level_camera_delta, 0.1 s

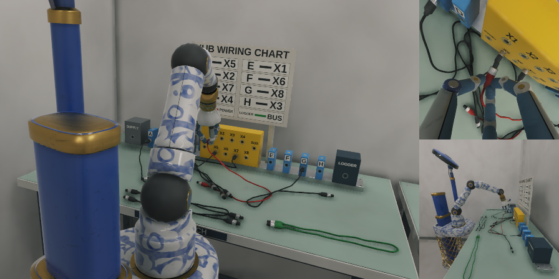R 22 418 1282, 8 95 32, 97 0 -24, 7, tips 0 -15 147, 6 8 144, -6 6 143. Base. Camera 545, 2 31 95, 100 -6 0

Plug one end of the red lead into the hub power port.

R469527521505515499493t500517491i486487489m512490491 B500500500
